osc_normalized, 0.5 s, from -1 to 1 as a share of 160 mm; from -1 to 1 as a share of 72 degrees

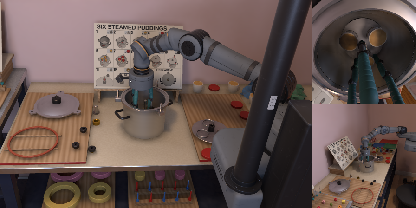R 559 373 72, 0 0 -100, -85 -53 0, 61. Base. Camera -600 474 864, 83 -12 -54, -10 -99 7

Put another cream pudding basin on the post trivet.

[0.000, 0.002, -0.039, 0.000, 0.000, 0.000, 0.11, 0.000, 0.000, 0.000]
